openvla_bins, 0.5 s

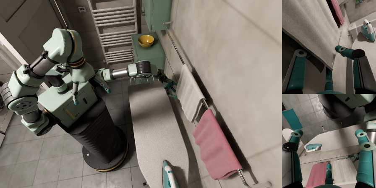R -224 -20 643, 4 60 80, 58 -66 47, 142, tips 0 -82 147, 71 41 147, -71 41 147. L 267 4 1035, 52 70 -49, -85 45 -27, 40, tips 0 28 147, 24 -14 146, -24 -14 147. Camera 2005, -4 -60 -80

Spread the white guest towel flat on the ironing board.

128 128 128 128 128 128 255 128 128 128 128 128 128 128 128 128 128 128 128 128 128 128 47 128 122 128 123 131 129 133 131 129
